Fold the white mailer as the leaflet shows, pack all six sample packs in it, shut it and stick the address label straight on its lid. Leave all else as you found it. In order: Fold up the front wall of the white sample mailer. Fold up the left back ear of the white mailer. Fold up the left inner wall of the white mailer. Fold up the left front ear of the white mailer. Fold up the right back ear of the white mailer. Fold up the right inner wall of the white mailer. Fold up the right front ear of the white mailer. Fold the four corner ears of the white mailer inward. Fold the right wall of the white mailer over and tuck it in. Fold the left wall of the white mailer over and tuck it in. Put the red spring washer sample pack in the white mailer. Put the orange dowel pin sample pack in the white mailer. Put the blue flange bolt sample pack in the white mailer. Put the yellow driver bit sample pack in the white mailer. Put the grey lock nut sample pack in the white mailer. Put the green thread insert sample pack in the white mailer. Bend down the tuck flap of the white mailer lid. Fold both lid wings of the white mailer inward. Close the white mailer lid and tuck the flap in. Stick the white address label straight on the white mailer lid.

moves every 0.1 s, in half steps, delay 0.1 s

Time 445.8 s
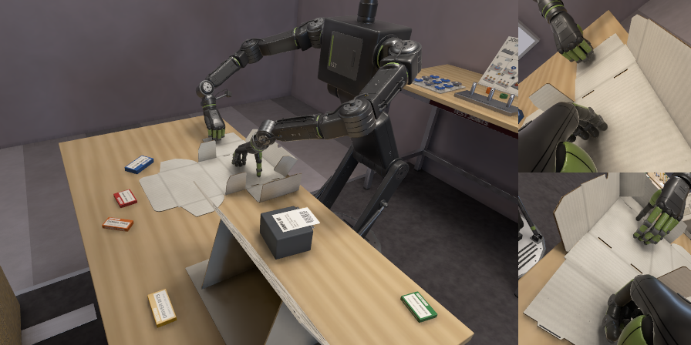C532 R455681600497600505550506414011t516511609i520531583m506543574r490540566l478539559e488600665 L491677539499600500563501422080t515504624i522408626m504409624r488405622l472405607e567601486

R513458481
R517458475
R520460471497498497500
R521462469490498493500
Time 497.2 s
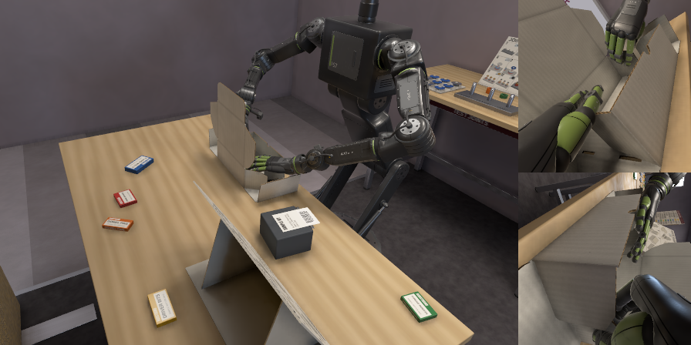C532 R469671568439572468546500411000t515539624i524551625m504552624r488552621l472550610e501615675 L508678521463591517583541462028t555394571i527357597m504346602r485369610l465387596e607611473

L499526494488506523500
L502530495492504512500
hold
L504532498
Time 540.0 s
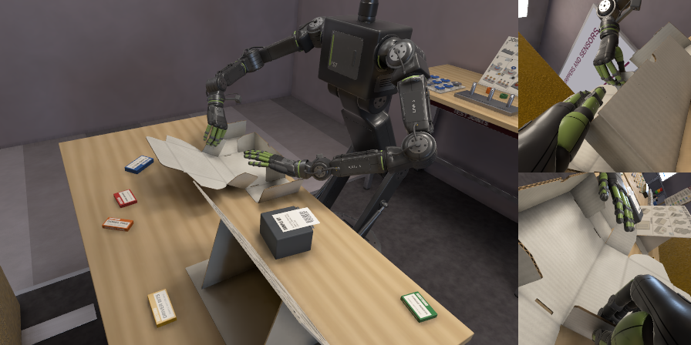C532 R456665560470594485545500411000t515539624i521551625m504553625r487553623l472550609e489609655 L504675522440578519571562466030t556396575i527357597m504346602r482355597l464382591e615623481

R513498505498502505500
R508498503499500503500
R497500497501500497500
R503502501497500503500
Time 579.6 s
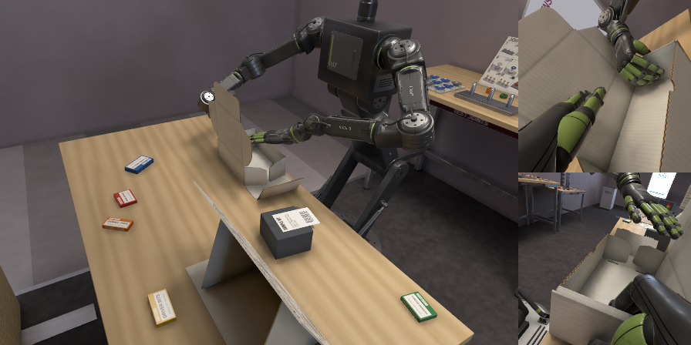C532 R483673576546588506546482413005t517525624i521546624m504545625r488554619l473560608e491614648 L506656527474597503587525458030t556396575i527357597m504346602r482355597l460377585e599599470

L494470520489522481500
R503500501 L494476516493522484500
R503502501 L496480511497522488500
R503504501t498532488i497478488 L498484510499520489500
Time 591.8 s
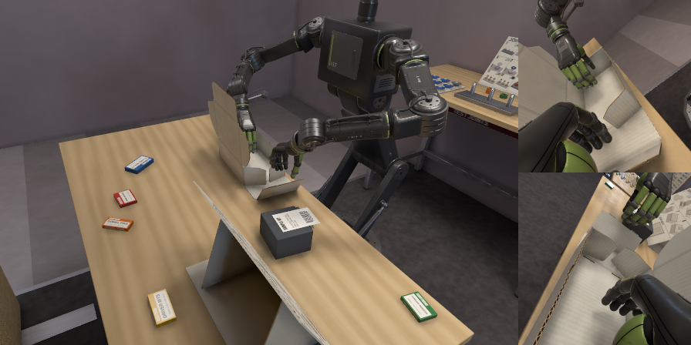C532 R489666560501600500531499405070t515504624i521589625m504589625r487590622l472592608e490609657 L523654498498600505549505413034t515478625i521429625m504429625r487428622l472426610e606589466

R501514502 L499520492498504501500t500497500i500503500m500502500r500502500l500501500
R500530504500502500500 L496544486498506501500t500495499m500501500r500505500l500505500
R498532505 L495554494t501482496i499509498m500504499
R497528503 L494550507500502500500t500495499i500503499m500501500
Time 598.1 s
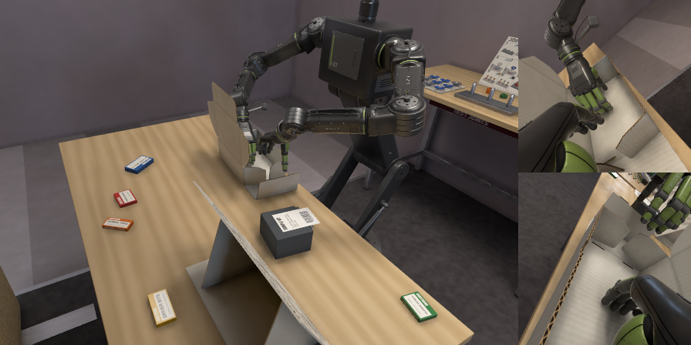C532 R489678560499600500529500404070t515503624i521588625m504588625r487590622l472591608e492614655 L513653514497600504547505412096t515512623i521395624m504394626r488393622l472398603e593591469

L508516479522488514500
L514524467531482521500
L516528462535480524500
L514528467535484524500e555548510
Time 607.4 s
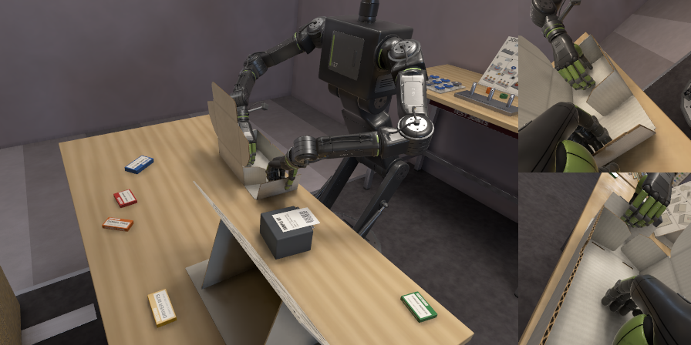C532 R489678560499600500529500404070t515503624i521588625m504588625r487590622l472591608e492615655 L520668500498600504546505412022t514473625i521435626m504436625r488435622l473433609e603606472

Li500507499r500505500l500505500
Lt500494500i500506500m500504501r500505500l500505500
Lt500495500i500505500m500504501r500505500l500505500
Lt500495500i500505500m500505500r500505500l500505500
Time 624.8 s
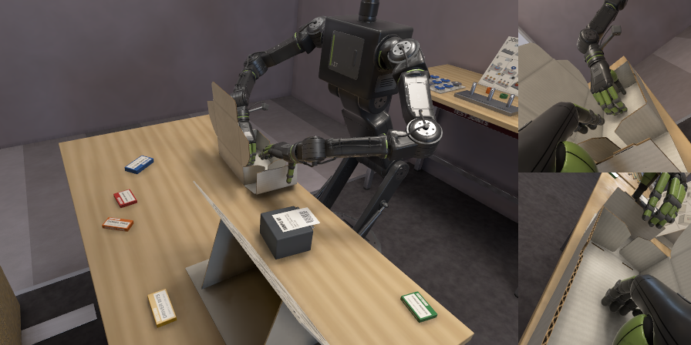C532 R489678560499600500529500404071t513502624i521588625m504587625r487590622l472591608e493614655 L516660508476591533554541427096t515512623i521396625m504394626r488393621l472395602e611611474

L510530482535496528500
L508528488534498526500
L504518494521500517500
hold
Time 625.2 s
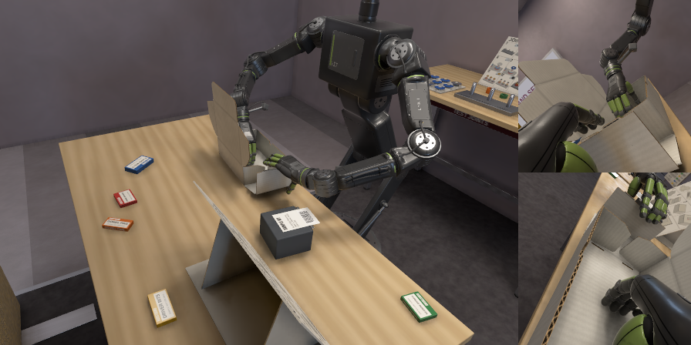C532 R489678560499600500529500404071t513502624i521588625m504587625r487590622l472591608e493615655 L518665506460576552546565440096t515512623i521396625m504394626r488393621l472395602e614621480

L498500501500500500500
hold
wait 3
L496508506504500505500
L494518511511500510500
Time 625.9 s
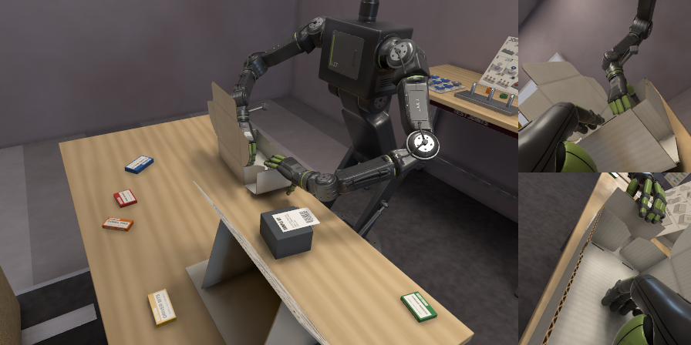C532 R489678560499600500529500404071t513502624i521588625m504587625r487590622l472591608e493614655 L518665506460576552546565440096t515512623i521396625m504394626r488393621l472395602e614621480

L491520519513500509500
L488516523510500508500e488532527
L485506529510500507500e490528526
L485498535507500506500
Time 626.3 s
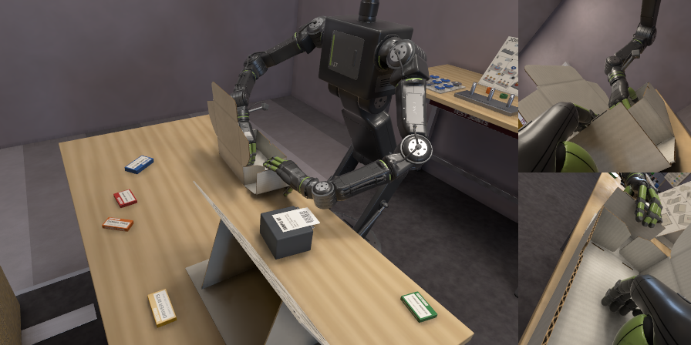C532 R489678560499600500529500404071t513502624i521588625m504587625r487590622l472591608e493615655 L515668510454567558541574447096t515511623i521396625m504394626r488393621l472395602e611629486

L485478535
L485458529503500501500t501502500
L485450529499500498500t501500500
L483456534496500495500
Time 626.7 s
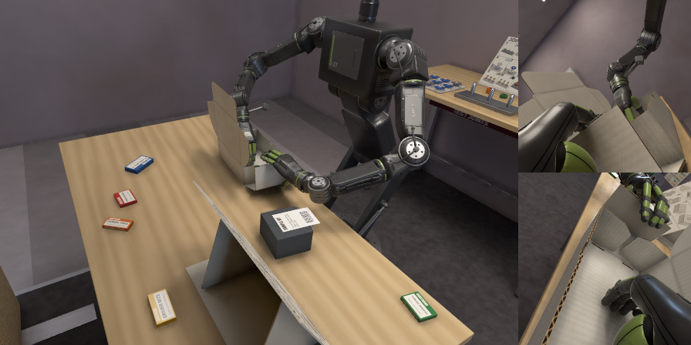C532 R489678560499600500529500404071t513502624i521588625m504587625r487590622l472591608e493615655 L513663516453565560540576448096t514515622i521396625m504394626r488393621l472395602e612629487

L478464539490500492500t501496502
L475472542487500491500t502494502e488476479
L474482545485500487500t502494502
L476488544485500487500
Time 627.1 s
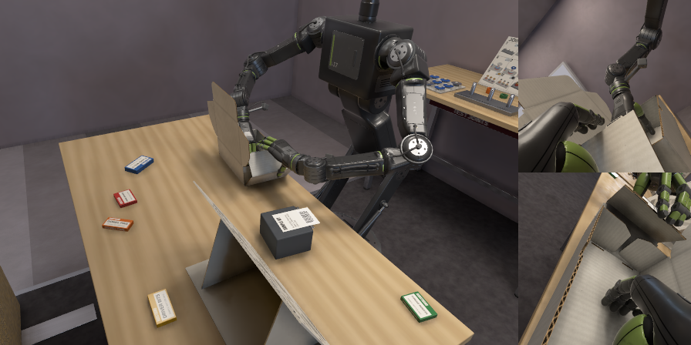C532 R489678560499600500529500404071t513502624i521588625m504587625r487590622l472591608e493615655 L509655524458573554544568442096t515514622i521396625m504394626r488393621l472395602e610623482

L478494539489500490500t502496502
L480500533492500493500
L488502521
hold
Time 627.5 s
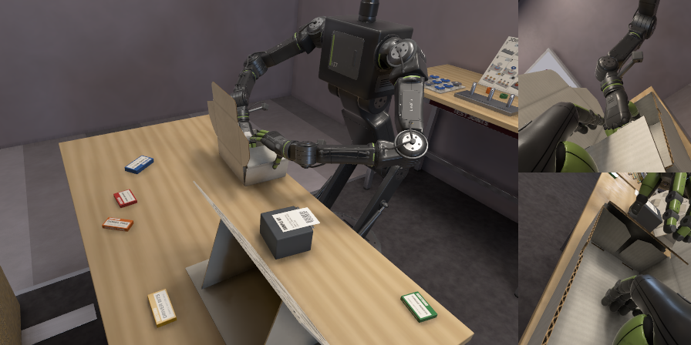C532 R489678560499600500529500404071t513502624i521588625m504587625r487590622l472591608e493615655 L505654531463580547549560436096t515512623i521396625m504394626r488393621l472395602e605621481

hold
hold
L499492503503500503500t500496502i500511501m500512500r500513500l500509505
L498486505510500507500
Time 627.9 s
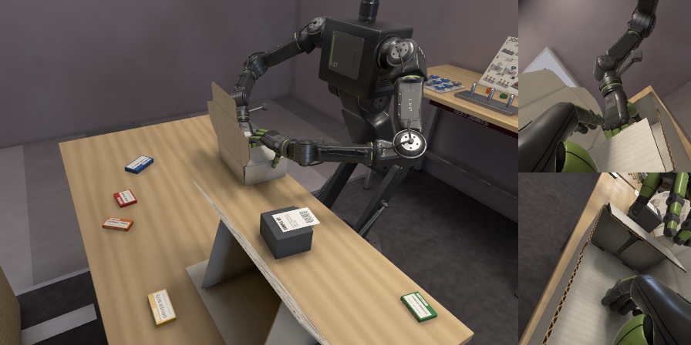C532 R489678560499600500529500404071t513502624i521588625m504587625r487590622l472591608e493615655 L505654531463580548549560437096t516511623i521397625m504394626r488394621l472396602e605622481

L501488502510500508500t499500500i500511500m500511500r500512500l500509504
L503494497510500508500t500501500i500508499m500511500r500512500l500510503
L504498494508500507500t500501500i500509499m500512500r500512500l500508502
L502502495506500504500i500510500m500512500r500512500l500516501
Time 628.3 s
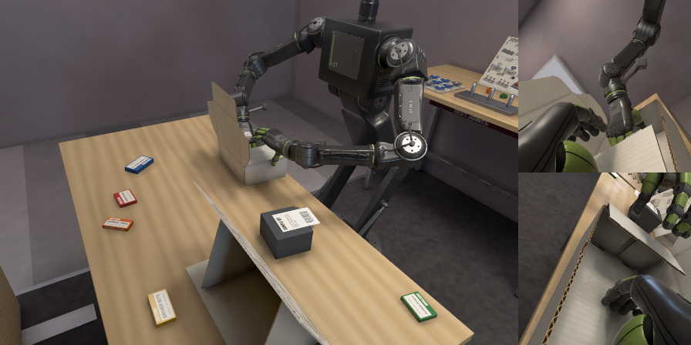C532 R489678560499600500529500404071t513502624i521588625m504587625r487590622l472591608e493615655 L505652531459574553545568442087t515513623i521412625m504411626r488412622l472410608e608625483

L503504497503500501500i500512500m500512500r500512500l500514501
L501504497i500512500m500512500r500512500l500512500
L501504497i501512500m500512500r500510500
L501506497t501486503i500501499m500499499r500501500l501500500
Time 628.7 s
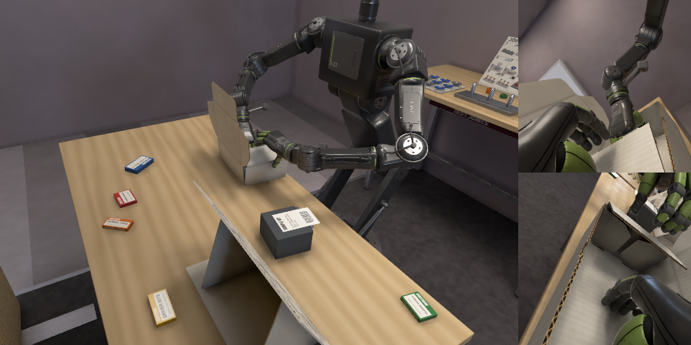C532 R489678560499600500529500404071t513502624i521588625m504587625r487590622l472591608e493615655 L506653530458572555544569443072t514513623i521427625m504426626r488428622l472426609e608625484

L501506497499500498500l500498500
L499508498497500497500t501484502i500500499m500499499r500501500l500503500
L498506501494500496500i500502500
L498506501493500494500m500503500
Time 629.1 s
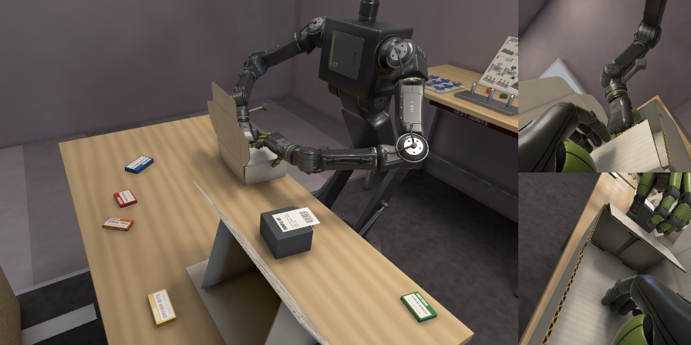C532 R489678560499600500529500404071t513502624i521588625m504587625r487590622l472591608e493615655 L507654529459574553545567441058t515501625i521428624m504426625r488429622l473427609e608625483

L498506501492506493500r500502500
L499510503490512492500t500496500i500502500m500502500r500502500l500502500
L498514505484514490500t500496500r500502500l500502500e474478486
L499516507480514485500t500496500i500503500m500502500r500502500l500502500
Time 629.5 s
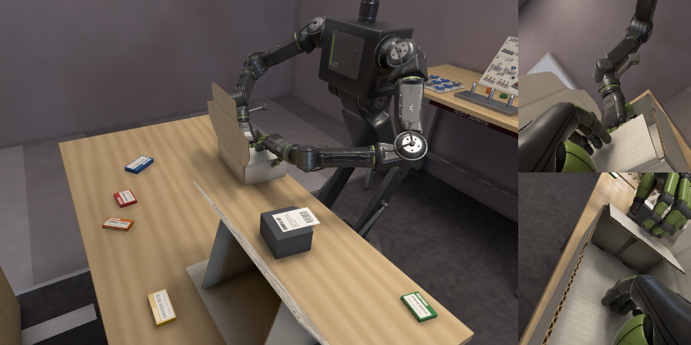C532 R489678560499600500529500404071t513502624i521588625m504587625r487590622l472591608e493615655 L507656529466580550545560434051t515496625i521430625m504429625r488432622l473430609e604622481

L498518505475514483500t500496500i500503500m500503500r500503500l500503500
L499522507473514484500t500496500i500503500m500503500r500503500l500503500
L498524505474512486500t500495500i500504500m500504500r500504500l500504500
L500524504475512485500t500495500i500504500m500504500r500504500l500504500
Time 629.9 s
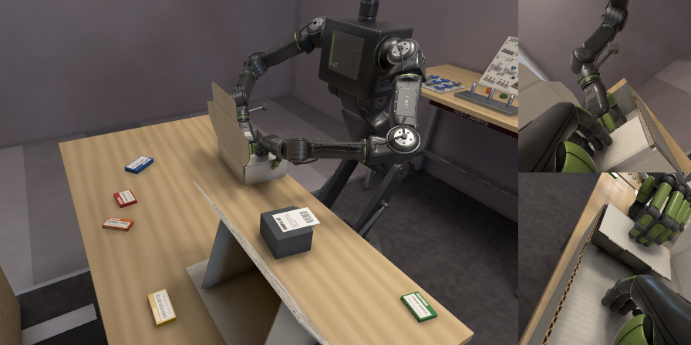C532 R489678560499600500529500404071t513502624i521588625m504587625r487590622l472591608e493615655 L508661530480591536543541420044t515492625i521434625m504432625r488436622l473434609e597616479

L499520503479508483500t500494500i500505500m500505500r500505500l500505500
L497518499483506481500t500493499i500506500m500506500r500506500l500506500
L497516497488504479500t500493499i500507499m500507500r500501500l500506500
L498516495496504476500t500493499i500508499m500507500r500502499l500506500
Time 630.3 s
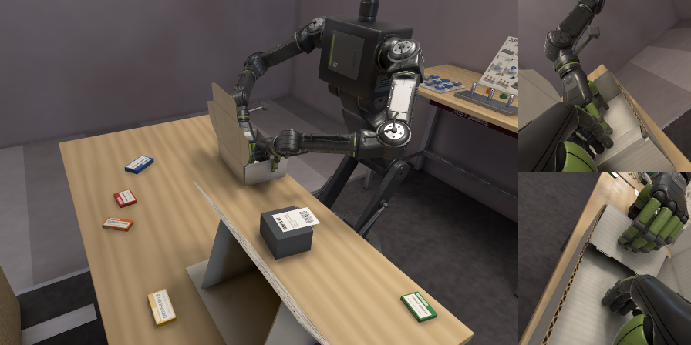C532 R489678560499600500529500404071t513502624i521588625m504588625r487590622l472591608e493615655 L508666530493597523542524412032t515485624i521439625m504438625r488440622l473440609e589613479

L498514495501506473500t500494499i500507499m500506499r500501499l500506500
L499512492505506473500t500492500i500490500m500491500r500491500l500491500
L500512491508504474500i500487500m500488500e464494517
L504510494508502483500t500494501i500487500m500488500r500493500l500488500
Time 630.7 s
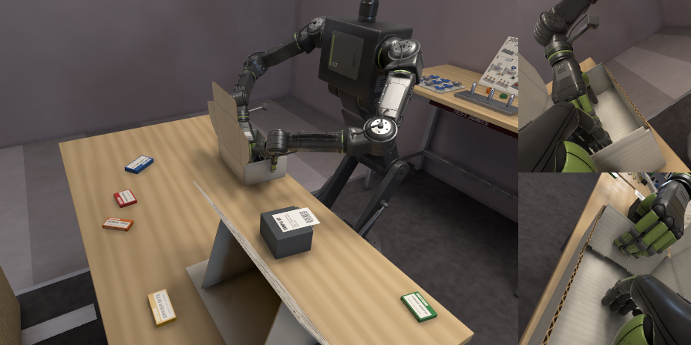C532 R489678560499600500529500404071t513502624i521588625m504588625r487590622l472591608e493615655 L508668528513596524542517411025t515477624i521437625m504436625r488436621l472440610e581612483

Li500495501m500494500r500498500l500494499
L500502500i500501500m500499500l500494499
Li500504500m500503500l500498500
Lm500504500
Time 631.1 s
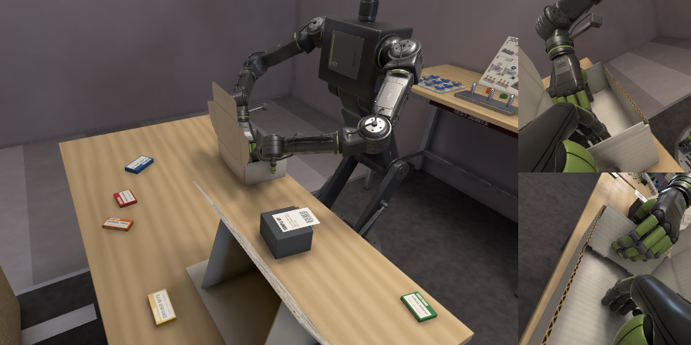C532 R489678560499600500529500404071t513502624i521588625m504588625r487590622l472591608e493614655 L509669528518595527543517411029t515474625i521430625m504429625r488431622l473429609e580612483

R500500500500500500500 Lr499502500
Lt499499499m500503500
Li500501500
Lt499498499r500502500
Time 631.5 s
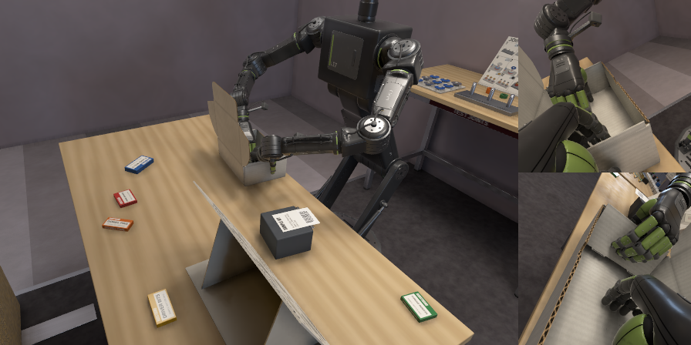C532 R488678560499600500529500404069t514505624i521589625m504588625r487590622l472591608e492614655 L509669528518595527543517411028t515475625i521432625m504431625r487431622l473430609e580612483

Lm500502500
L504500498503500497500r501502500
L507508490508502483500t499497500m500503500
L509514487511504475500m500503499
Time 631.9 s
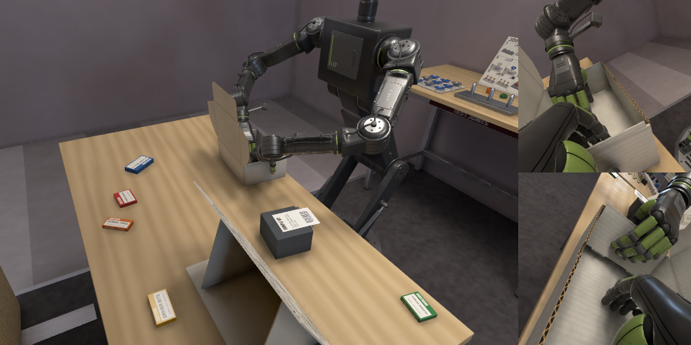C532 R489678560499600500529500404069t514505624i521589625m504589625r487590622l472591608e493614655 L509669528520594528543518411027t515474624i521432625m504432626r487431622l473430609e578612484

L508514490509504481500t500499500
Rt501499500 L509514491506502489500t501501500r500503499
Rt501497500i500501500
Rt501496500
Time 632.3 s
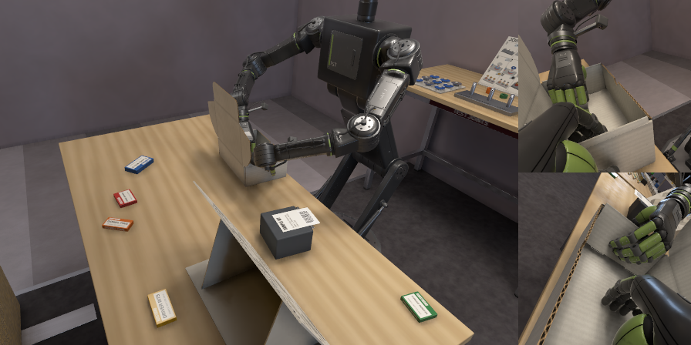C532 R489678560499600500529500404067t514507624i521589625m504589625r487590622l472591608e492614655 L510671526532589534543519412026t515473624i521432625m504432625r488431622l473430609e574613488

Lt500501500m500504499r500503499
Rt501496500
R502504504t501495500 Lt500495500m500501500r500501500l500505500
R502512504 L506506495t500495500
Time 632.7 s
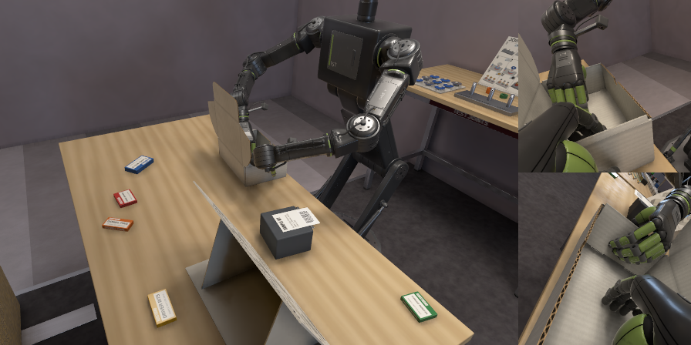C532 R489678560499600500529500404068t515507624i521589625m504589625r487590622l472591608e493614655 L510671526532589534543519412027t515474624i521432625m504432625r488431621l473430609e574613488

R502520504t501495500 Lr500500501l500505500
R501528506t501495500 L506506495t500496500i500501500m500501500r500501500l500499500
R501534508m500501500 L506506495498500496500t500496500
Lt500496500i500501500r500501499
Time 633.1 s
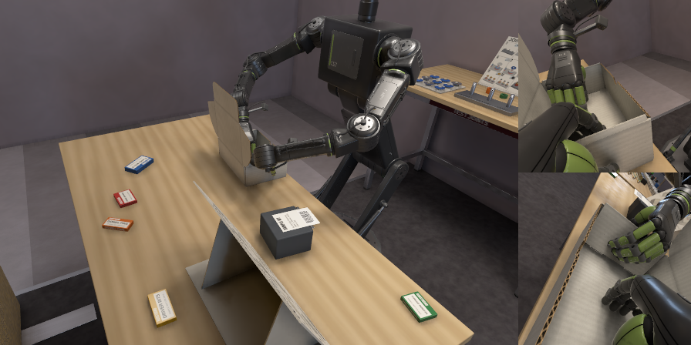C532 R488678559499600500529500404070t516503624i521589625m505588625r487590622l472591608e492615654 L510671526532589534543518412023t515468624i521431626m504430626r487430622l472431610e574613488

R501534511 Lt501492497i500507498m500505498r500503499l500502500
Rt500498500m499503500 Lt503478491i499515496m500509497r500505499
R501534513 L505506496t505466482i499522492m500513495r501506498l501504499
Rm499504501 L505510496t505466482i499522492r501506498l501504499
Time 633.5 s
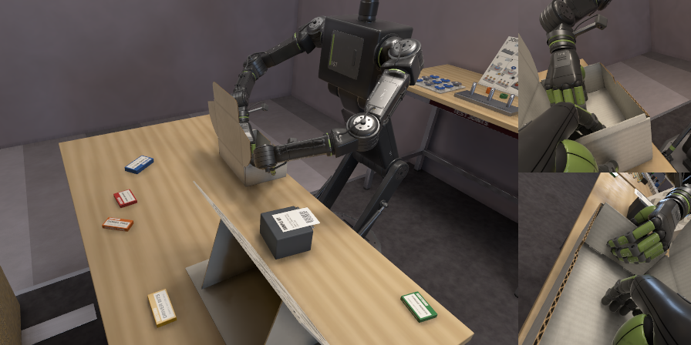C532 R488678559499600500529500404071t516503624i521589625m504588625r487590622l472591608e492615653 L510671526532589533543518411017t515464623i521433625m504432625r487431622l472432610e573613488

Rt499499501 L503512497t504468483m501511496r501505499l501504499
Rt498500501 L504516498i500520493m501509497l500501500
L504518498r500503500l500501500
Ri500501501 Lr500503500
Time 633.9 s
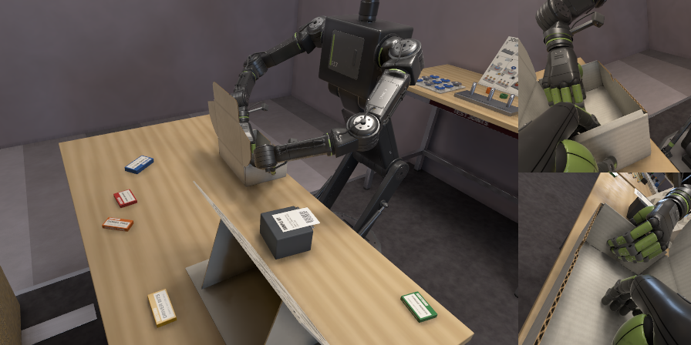C532 R488678559498600500529501404071t516503625i521589625m504589625r487590622l472591608e492615653 L511672525531590531541517410010t516461622i521436624m504436624r488435621l472435609e573613488

Rt498500500m500503501
Lt502471485r500503499l501501500
Rt498500500
L504518498t501475488i499515495m500505498
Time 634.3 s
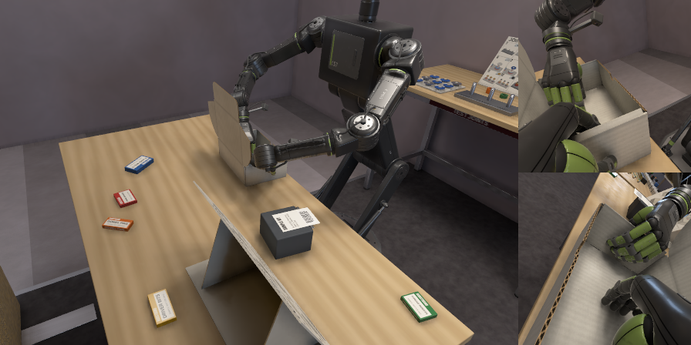C532 R488678559499600500528500404071t516504625i521589626m504590625r487590622l472591608e492615654 L511672525531590531541517410009t517461622i521437624m504436624r488437621l472437609e573613488

L504526500t500481492i500512497m500503499r500501500
Rt498500500i500501499 L506534499t501484493i500509497m500502499
L508538499t500487495i500507498m500501499
Rt498501500 L509542500t499489496i499506498
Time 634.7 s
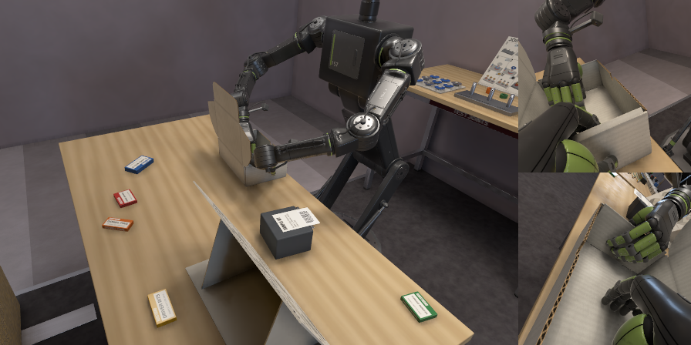C532 R489678559498600500528500404071t515504624i521590625m503590625r487590622l472591608e493615653 L510672525530590531540517410010t518461622i522436625m504436624r488437621l472437609e573613489

L511544499t499491497i499505499m500501500
Ri500499500 L513546499t498491498m500500501
Rm501501501 Lt498492498
Li500504499
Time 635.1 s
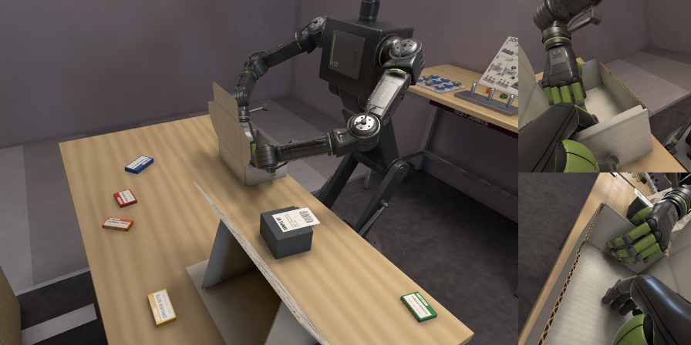C532 R489678559498600500528500404071t515504624i521589625m503590625r487590622l472591608e492615653 L510673525528591530540518410012t519463623i521437625m504436625r488437621l471437609e573614488

hold
Lt497492497
Rm501500501
hold
Lt497492498
Rm502500501 L514544498
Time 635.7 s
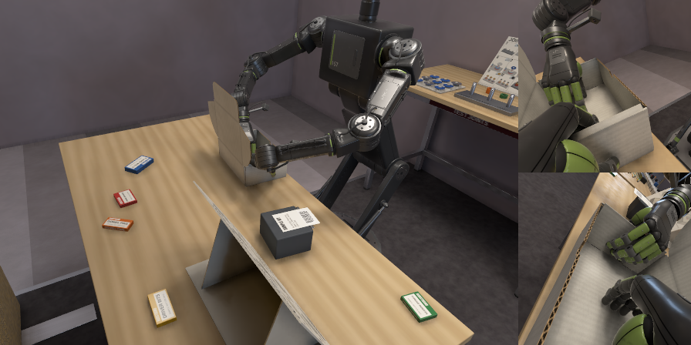C532 R489678559498600500528500404071t515504624i521589625m504590625r487590622l472591608e492615653 L510673525527592530540518410012t519463623i521437625m504436625r488437621l471437609e574614488

L514548498
hold
Rm501499501 Li500502499l502499500
hold
